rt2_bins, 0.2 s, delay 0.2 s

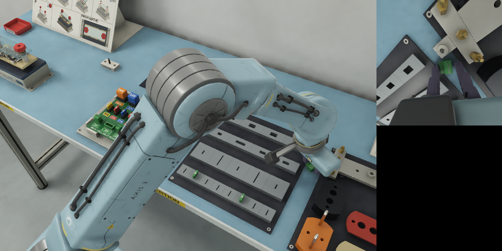R 571 -285 15, 23 -12 -97, -48 -88 0, 29. Camera 12 -327 703, 55 39 -74, 53 -84 -5

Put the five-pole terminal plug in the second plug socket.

0 128 128 128 128 128 128 255
